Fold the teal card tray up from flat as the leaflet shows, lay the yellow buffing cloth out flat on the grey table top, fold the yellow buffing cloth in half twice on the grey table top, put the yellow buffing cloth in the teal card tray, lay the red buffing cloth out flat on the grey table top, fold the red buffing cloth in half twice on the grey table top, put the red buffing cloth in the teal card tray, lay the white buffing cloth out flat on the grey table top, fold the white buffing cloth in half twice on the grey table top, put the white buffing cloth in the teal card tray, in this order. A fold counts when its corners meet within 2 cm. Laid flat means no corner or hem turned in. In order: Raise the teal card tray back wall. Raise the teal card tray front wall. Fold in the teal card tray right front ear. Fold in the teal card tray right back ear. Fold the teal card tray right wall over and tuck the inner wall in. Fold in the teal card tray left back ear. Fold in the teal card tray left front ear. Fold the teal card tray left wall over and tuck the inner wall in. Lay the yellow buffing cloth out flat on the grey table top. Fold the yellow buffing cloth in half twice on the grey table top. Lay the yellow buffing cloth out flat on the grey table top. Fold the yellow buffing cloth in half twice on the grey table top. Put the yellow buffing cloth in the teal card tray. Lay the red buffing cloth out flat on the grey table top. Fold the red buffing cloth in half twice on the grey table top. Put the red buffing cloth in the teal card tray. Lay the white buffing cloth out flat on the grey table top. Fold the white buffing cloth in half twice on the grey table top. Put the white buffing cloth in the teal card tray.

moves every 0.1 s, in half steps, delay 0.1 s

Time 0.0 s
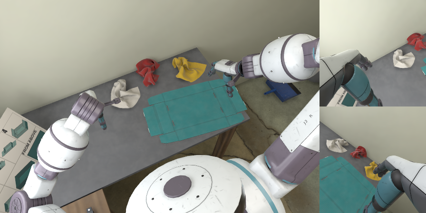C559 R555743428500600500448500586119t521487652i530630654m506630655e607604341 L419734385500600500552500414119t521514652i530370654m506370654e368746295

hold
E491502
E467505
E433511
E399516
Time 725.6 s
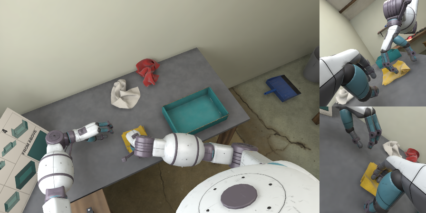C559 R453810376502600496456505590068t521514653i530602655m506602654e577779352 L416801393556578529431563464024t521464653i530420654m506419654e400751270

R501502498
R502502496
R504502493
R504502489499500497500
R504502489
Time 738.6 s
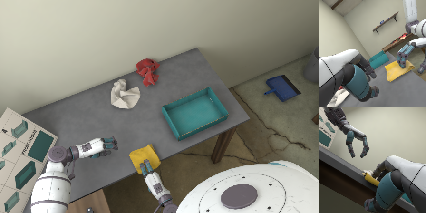C559 R467820348467564569472423558062t521517653i530599655m506599655e604790324 L423798370549583526427556462024t521465653i530420655m506420654e391750241

R503500495
R504498493
R504500493
R504500493
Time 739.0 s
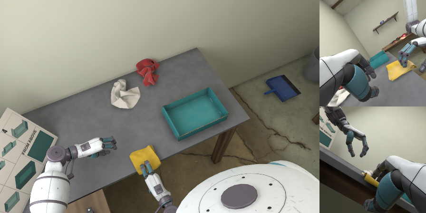C559 R467820347467564569472423558062t521517653i530599655m506600655e604790323 L423798370549583526426556461024t521465653i530420655m506420654e391750241

hold
hold
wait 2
R498494504
R495488509499500497500
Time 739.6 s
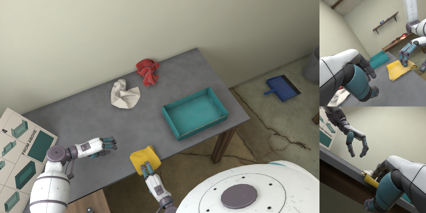C559 R468820346467564569472423558062t521517653i530599655m506600655e604790323 L423798370549583526426556461024t521465653i530420655m506420654e391750241

R492488514
R490492518
R489496519e490498515
R490496518t500502500i500498500m500498500
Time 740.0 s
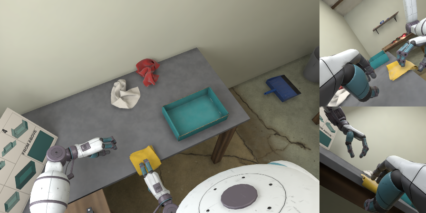C559 R466818349467565569471424558062t521517653i530599655m506600655e603789325 L423798370549583526426556461024t521465653i530420655m506420654e391750241

R496494511i500499500m500499500
R500492504t500505500i500497500m500498500
R500494500t500501500i500499500
R501496498t500503500i500496500m500495500
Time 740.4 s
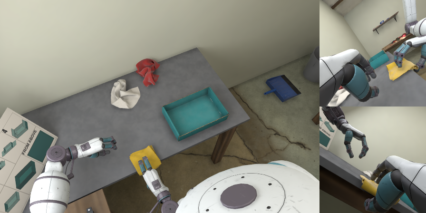C559 R465816351467565569471424558058t521519653i530598655m506598655e603789326 L423798370549583526426556461024t521465653i530420655m506420654e391750241

R498494499t500504500i500495500m500495500
R498494499t500506500i500494500m500494500
R501494498t500508500i500495500m500495500
R505496496t500509500i500494500m500494500
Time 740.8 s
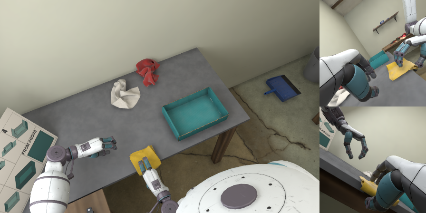C559 R465815351467565569471424558048t521524653i530592655m506592655e603789326 L423798370549583526426556461024t521465653i530420655m506420654e391750241

R504496493t500509500i500492500m500495500
R504496493t500503500i500494500m500494500
R503496495t500503500i500495500m500495500
R503498495t500503500i500495500m500495500
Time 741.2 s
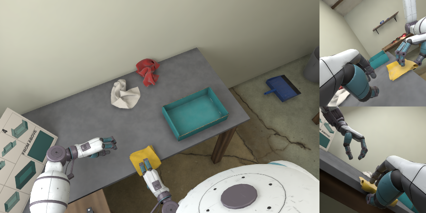C559 R466814350467565569471424558031t522533653i530584655m506585655e603789325 L423798370549583526426556461024t521465653i530420655m506420654e391750241

Rt500504500i500495500m500495500
Rt500504500i500496500m500495500
Rt500502499m500499499
R500498500t500506499i500496499m500498499
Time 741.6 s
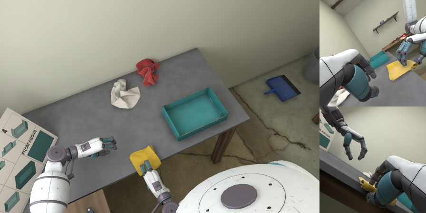C559 R466814349467565569471424558020t522537653i530578655m506578655e604789325 L423798370549583526426556461024t521465653i530420655m506420654e391750241

Rt500502500i500497500m500497500
R501500498t499502500
Rm500501500
Rt500505499i500497499m500500499
